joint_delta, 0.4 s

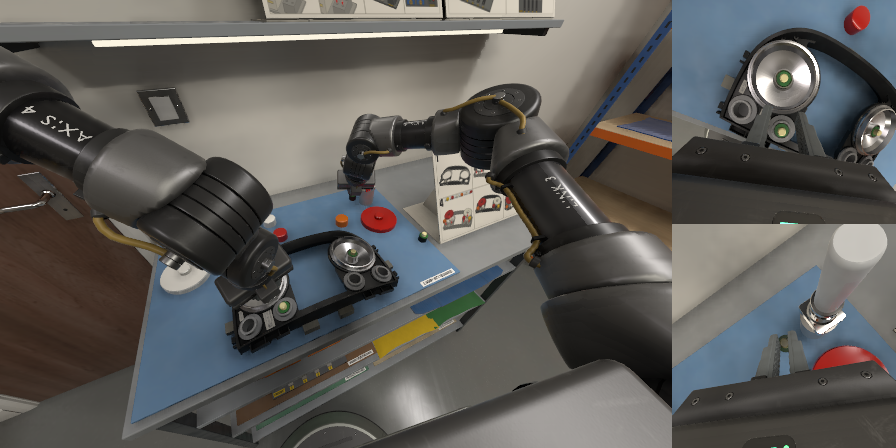R joints 105 20 -119 78 -58 -16 -18, 739 -236 80, 58 -14 -80, -24 -97 0, 13. L joints 124 0 -107 133 -69 1 67, 401 55 116, 33 3 -94, 42 -90 12, 34. Torso joints 668. Base. Head -14 43. Camera 130 -21 519, 71 -18 -68, -25 -97 0

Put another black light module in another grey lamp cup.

R564664516803599471321487 L483631422393502506248500 B500500500 E500499
